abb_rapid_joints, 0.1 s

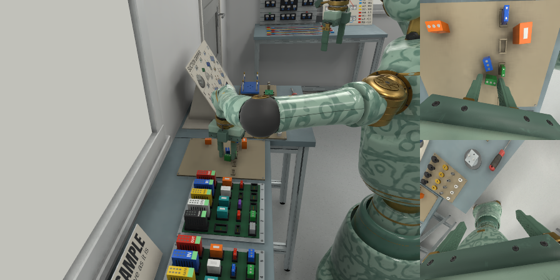R joints 142 35 -92 111 -94 120 -143, 393 -123 304, 0 0 -100, 0 -100 0, 110. L joints 117 67 -118 106 118 -88 -5, 481 374 24, 0 0 -100, -93 -37 0, 33. Torso joints 235. Base. Camera -103 999 621, 62 -58 -53, -71 -70 -6
T_ROB_R: MoveAbsJ [141.7,34.6,-92.0,110.6,-93.5,120.2,-143.1], vmax, fine, tool0;
T_ROB_R: g_MoveTo 110.0;
T_ROB_L: MoveAbsJ [117.2,67.0,-118.4,105.7,117.6,-88.2,-5.2], vmax, fine, tool0;
T_ROB_L: g_MoveTo 32.7;
Set_torso [235.1];
Set_base [0.0,0.0,0.0];

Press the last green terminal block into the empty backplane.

T_ROB_L: MoveAbsJ [116.9,66.9,-118.4,105.6,117.3,-87.9,-5.3], vmax, fine, tool0;
T_ROB_L: g_MoveTo 0.0;
